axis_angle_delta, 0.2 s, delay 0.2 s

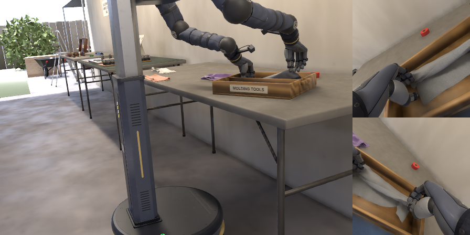R 542 -213 887, 1 9 -100, 86 51 5, 0, tips 16 44 121, 21 58 124, 4 58 124, -12 56 122, -27 57 109. L 449 -21 827, 15 3 -99, -85 -51 -14, 28, tips 15 -25 124, 21 -68 125, 4 -68 126, -13 -69 122, -27 -70 109. Base. Camera -379 -1415 1086, 30 92 -25, 94 -33 -8

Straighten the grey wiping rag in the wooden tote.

right position: 0.0 0.0 0.0; thumb: 0.0 0.6 -0.3; index: 0.0 -0.6 -0.2; middle: 0.0 -0.1 -0.1; ring: 0.0 0.0 0.0; little: 0.0 0.0 0.0
left position: 0.0 0.0 -0.4; rotation: -0.57 -0.79 0.21 0.1; gripper: 2.8; thumb: 0.0 -0.1 0.0; index: 0.0 0.1 0.0; middle: 0.0 0.0 0.0; ring: 0.0 0.0 0.1; little: 0.0 0.0 0.0
base: 0.0 0.0 0.0
